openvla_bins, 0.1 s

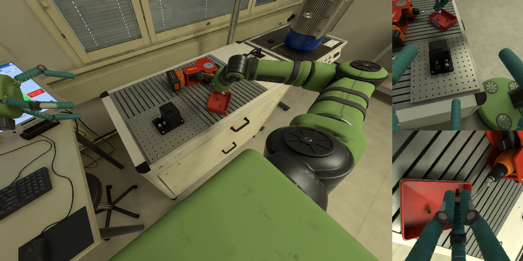R 85 -208 644, -20 -4 98, -38 -92 -12, 9. L -284 -73 311, 81 -9 58, 57 38 -73, 102. Camera 521, 0 -56 -83

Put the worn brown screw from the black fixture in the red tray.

130 128 130 128 128 133 0 128 128 128 128 128 128 255
